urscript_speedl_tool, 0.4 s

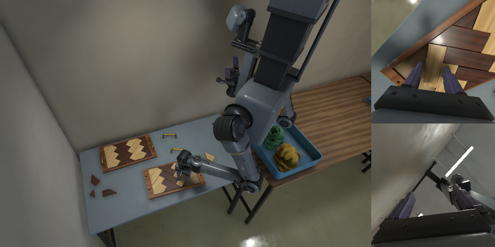R 288 748 1121, -21 -98 -1, -50 12 -86, 94. L 33 1269 689, 0 100 0, -89 0 46, 52. Camera 1305, 3 75 66, 100 -4 0

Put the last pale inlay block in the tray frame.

speedl(in_tool([0.000, 0.000, 0.000, 0.00, 0.00, 0.00]), a=5) # right
rq_move(0) # right
speedl(in_tool([-0.009, -0.005, -0.021, 0.00, 0.00, 0.02]), a=5) # left
rq_move(114) # left
